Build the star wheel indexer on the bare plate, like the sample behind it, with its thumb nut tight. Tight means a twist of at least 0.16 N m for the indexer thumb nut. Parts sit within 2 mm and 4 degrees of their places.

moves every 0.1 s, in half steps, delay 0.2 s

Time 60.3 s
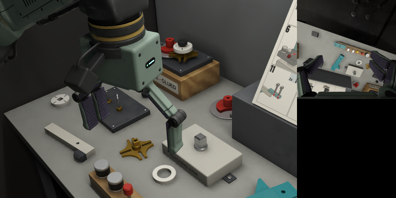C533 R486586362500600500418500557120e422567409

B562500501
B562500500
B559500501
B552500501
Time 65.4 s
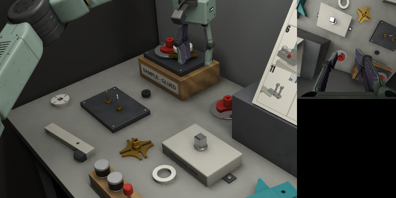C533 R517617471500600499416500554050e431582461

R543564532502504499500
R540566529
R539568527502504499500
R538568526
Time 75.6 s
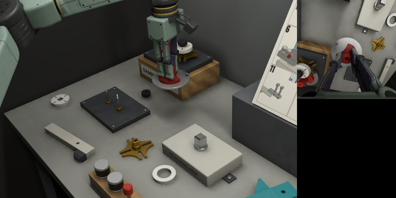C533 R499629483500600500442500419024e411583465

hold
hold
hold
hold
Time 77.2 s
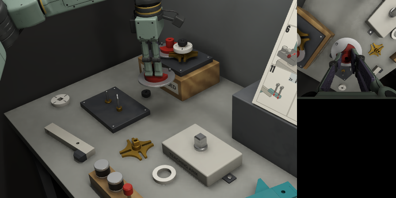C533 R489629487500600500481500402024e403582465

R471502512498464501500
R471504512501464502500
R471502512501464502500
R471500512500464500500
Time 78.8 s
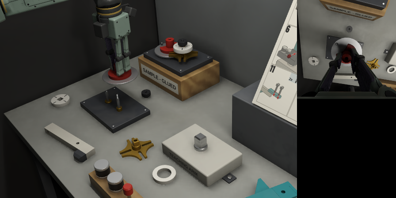C533 R464631497500600500577500436024e383578460

R462508511500464500500
R465512509500464500500
R472514508500464500500
R481522506500464500500
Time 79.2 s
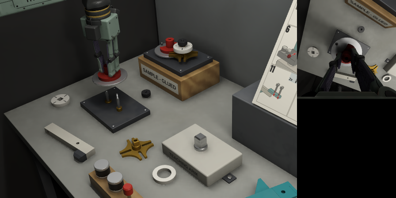C533 R456633499500600500591500458024e377577458

R488528502500466500500
R496530498500472500500
R500528497500480500500
R500516497500488500500
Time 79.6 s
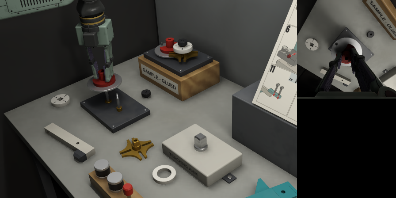C533 R453638500500600500598500482024e374577457

R500506500
R498498501500500500500
R500498500
hold
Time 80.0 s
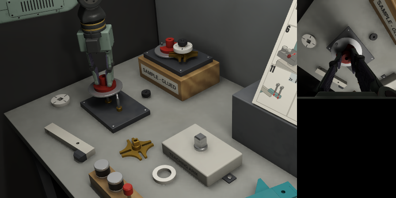C533 R453642500500600500599500490024e373578457

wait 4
R500500500
R501504502
R503508500
R503508500
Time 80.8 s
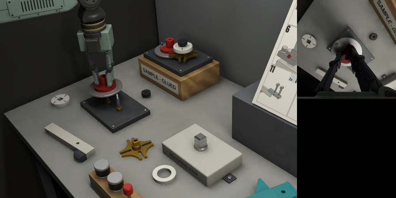C533 R453642500500600500599500489024e373578457

R501506502
R500508500
R500508500
R499510498
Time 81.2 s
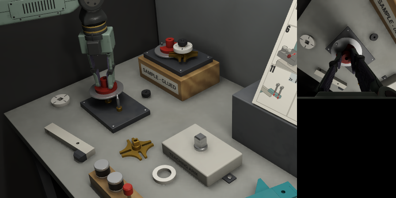C533 R453644500500600500599500489024e374579458

R499516498
R500500500
R500498500
R500498500
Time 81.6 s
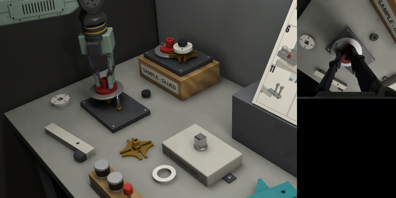C533 R453644500500600501599500489024e374579458

hold
hold
hold
R499498498
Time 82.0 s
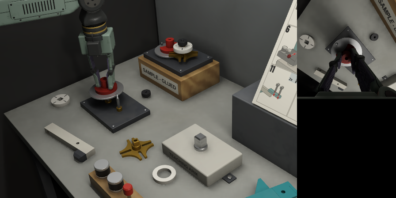C533 R453644500500600500599500489024e374579458

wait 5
R500502500
R500506500
R499508498
R500508500
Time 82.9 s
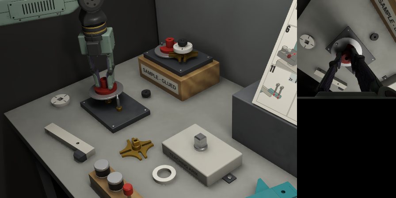C533 R453644500500600500599500489024e373579457

R500506500
R500506500
R500506500
R500508500
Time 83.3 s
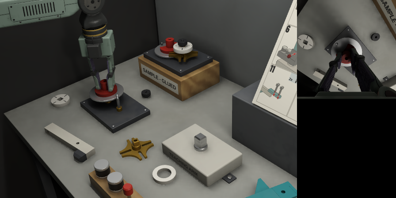C533 R453646500500600500599500489024e373580458

R500508500
R500506500
R500506500
R500506500
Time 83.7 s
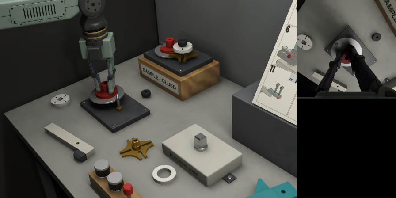C533 R453647500500600500599500489024e373581458

R500506500
R500506500
R500506500
R500508500
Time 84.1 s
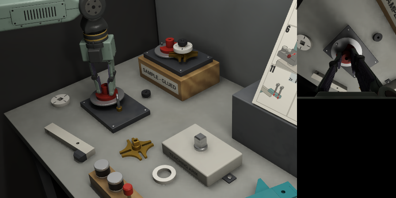C533 R453649500500600500599500489024e373582458

R500508500
R500508500
R500506500
R500506500
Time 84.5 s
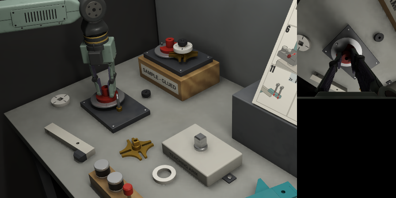C533 R453651500500600500599500489024e373582458

R500506500
R500508500
R500508500
hold
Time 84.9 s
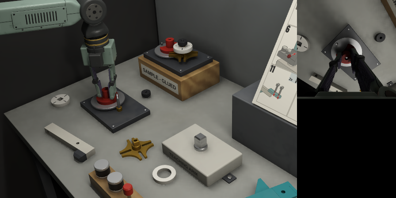C533 R453652500500600500599500489024e373583459

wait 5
R500500500
hold
hold
hold
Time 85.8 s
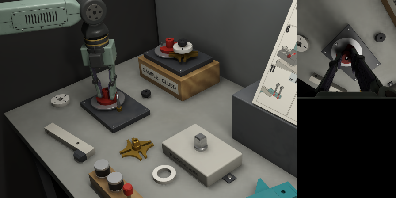C533 R453652500500600500599500489024e373583459

R500502500500500500515
R500502500500500500511
hold
hold
hold
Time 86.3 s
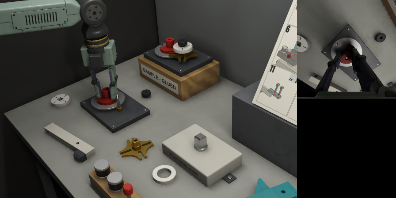C533 R453653500500600500599500489034e373583459

hold
hold
hold
hold
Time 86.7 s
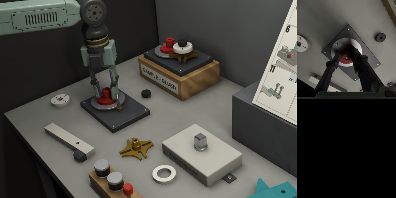C533 R453653500500600500599500489036e373583459

hold
hold
R501498502
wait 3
R500490500
R500478500
R502458496500498500500
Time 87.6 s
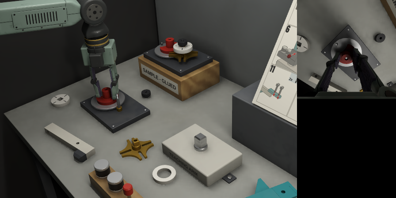C533 R453652500500600500599500489036e373583459

R505446488500496500500
R511448472500492500500
R516460455498490501500e499490496
R521476445498486501500e496508501
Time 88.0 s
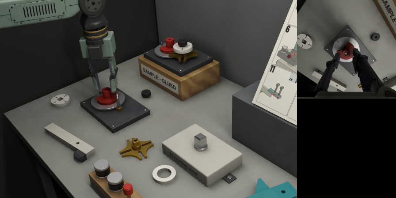C533 R454645499500600500600500491036e373579457

R525490440500484500500e500506503
R526498438500482500500
R528500437500482500500
R529502439497482500500e510496502
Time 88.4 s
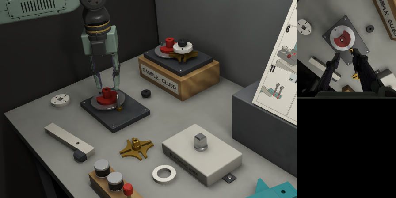C533 R458639489500600500600500500036e373578457

R529504439497480500500e512518511
R528506437499480498500e513520512
R526506438500480500500e514504507
R526506438500480500500
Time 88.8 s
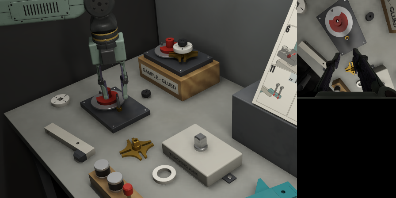C533 R464639476500600500599500514036e375578458

R525508440498480501500
R526512438497480500500
R528516440499482498500
R523530447500484500500
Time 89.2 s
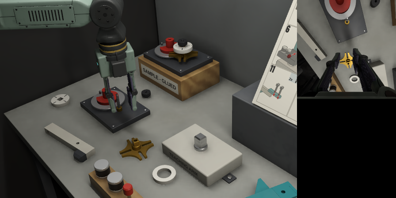C533 R469641463500600500596500528036e379577459

R518544456500488500500
R511544470500492500500
R507534481499494498500
R504518492
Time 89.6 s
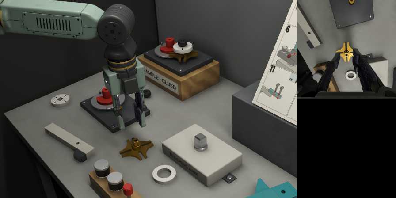C533 R474647452500600500592500539036e384576460

hold
hold
hold
hold
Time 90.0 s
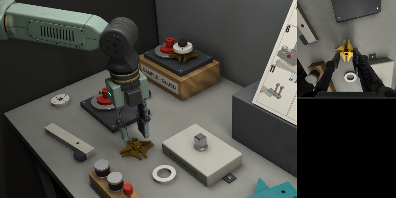C533 R475651449500600500591500542036e386577461

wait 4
R500504500500500500492
R500508500
R500516497
R500520497
R500520497
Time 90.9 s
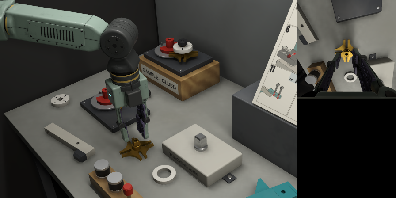C533 R475652449500600500591500542030e386578461

R502518499
R502516499
R502512499
hold
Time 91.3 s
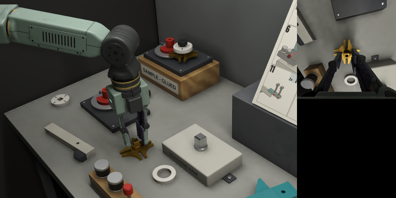C533 R475656448500600500591500542028e387579462

hold
hold
R500500500500500500472
hold
hold
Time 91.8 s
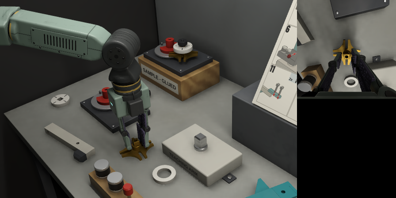C533 R475658448500600500591500542027e387580462

hold
hold
hold
hold
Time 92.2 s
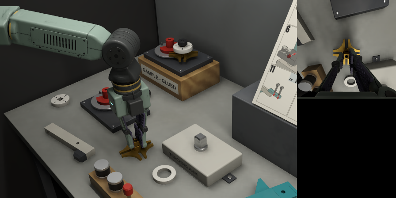C533 R475657448500600500591500541015e387580462

hold
hold
hold
hold
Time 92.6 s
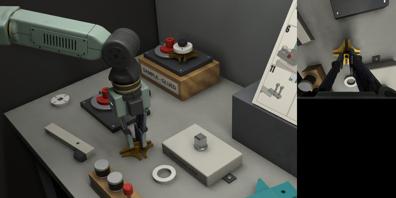C533 R475657448500600500591500541014e387580462

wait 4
R500488500
R500472500
R500452506500502500500
R495440512500508500500
R493436522500514500500e485488492
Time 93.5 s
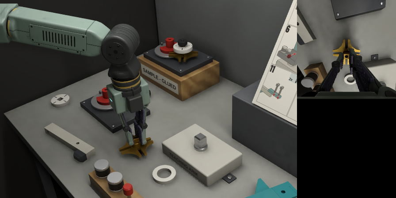C533 R475654448500600500591500541014e387578461

R490442532500518500500e483516501
R487454543500524500500e482534507
R482464550501528502500e483528504
R480474554501528502500
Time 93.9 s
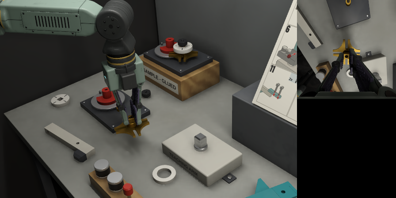C533 R473641454501600500595500531014e383577460

R480478559500528500500
R478484561500528500500e485500495
R478486563500528500500e486494493
R478488563501526502500
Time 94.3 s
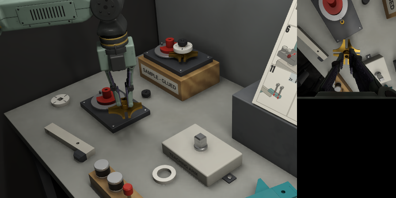C533 R469636465500600499599500511014e379582461

R481492564503524500500
R482502565502520499500
R485510563500516500500
R489516549500510500500
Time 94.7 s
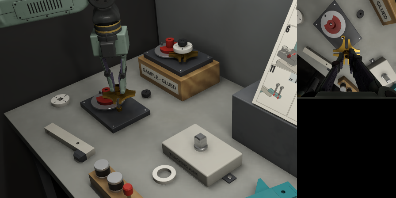C533 R465634479500600500600500492014e377582460

R493516532503506500500
R496510517
hold
R500498500500500500500
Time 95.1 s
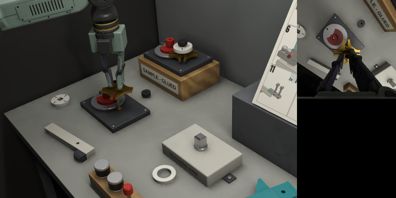C533 R463638488500600500599500486014e377585461

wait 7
R499500498
R496504498500502500500
R496506498
R496504498
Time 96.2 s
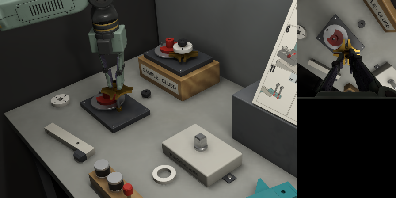C533 R462638488500600500599500485014e377585461

R499506498
R499508498
R500508500
R500508500
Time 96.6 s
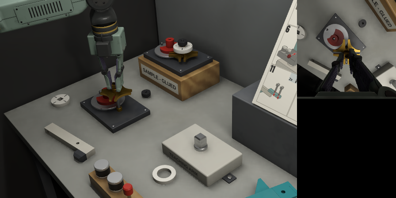C533 R462639488500600500599500485014e376586460

hold
hold
hold
R500500500
